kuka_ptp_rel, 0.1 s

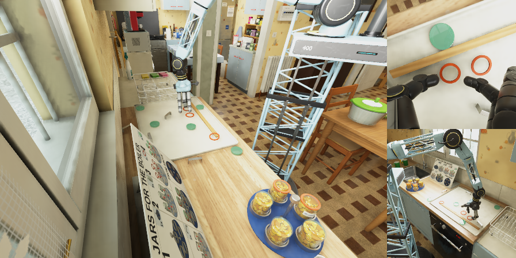R joints 84 71 2 86 -3 32 -103, 154 -650 42, -1 17 -99, 92 40 6, 52, tips 0 -39 161, 30 123 159, 0 37 163, -30 125 157. Torso joints 875. Camera 1113 -154 589, -75 -34 -57, -43 90 2

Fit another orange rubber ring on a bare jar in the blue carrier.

PTP_REL {A1 -0.01, A2 0.65, A3 -0.03, A4 -0.42, A5 0.15, A6 -0.37, A7 0.33}
GRIP(51.8)
